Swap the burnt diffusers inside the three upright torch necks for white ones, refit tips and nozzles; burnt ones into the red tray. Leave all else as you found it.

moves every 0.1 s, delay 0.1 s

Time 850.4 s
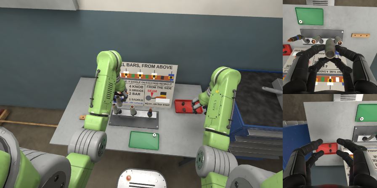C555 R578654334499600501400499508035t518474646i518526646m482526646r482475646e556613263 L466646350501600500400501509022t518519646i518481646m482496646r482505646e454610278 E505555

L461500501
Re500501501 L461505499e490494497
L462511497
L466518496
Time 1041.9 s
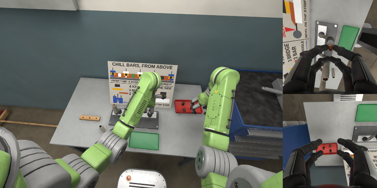C555 R577654334500600500400500509039t518473646i518528646m482528647r482473646e555613263 L507668344499600500502500400009t518514645i518489646m482494646r482505646e469630281 E505555

L500499501500518499500
L500499501500519500500
L500499501500519500500
L501499501500520500500
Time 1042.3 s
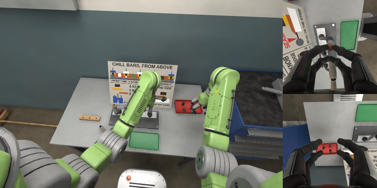C555 R577654334500600500400500509039t518473646i518528646m482528647r482473646e555613263 L508668345500600500476500403009t518514645i518489646m482494646r482505646e470629281 E505555

L500499501500520500500
L500499501501520500500
L501499501500519500500
L501499501500519500500
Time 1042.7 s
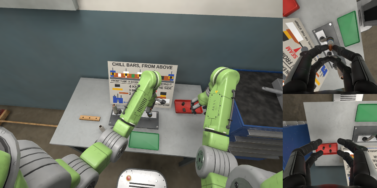C555 R577654333500600500400500509039t518473646i518528646m482528647r482473646e555613263 L508668346500600500449500414009t518514645i518489646m482494646r482505646e470628282 E505555

L501500501500520499500
L502500500500520499500
L502499500500519500500
L502499500500519500500
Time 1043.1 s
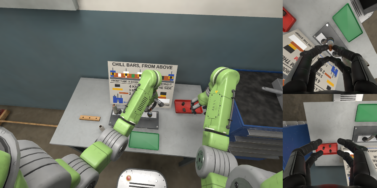C555 R577654334500600500400500509039t518473646i518528646m482528647r482473646e555613263 L510668347500600500426500433009t518514645i518489646m482494646r482505646e470627283 E505555

L502499500500519500500
L502499500500519500500
L502499499500520500500
L502499499501520500500
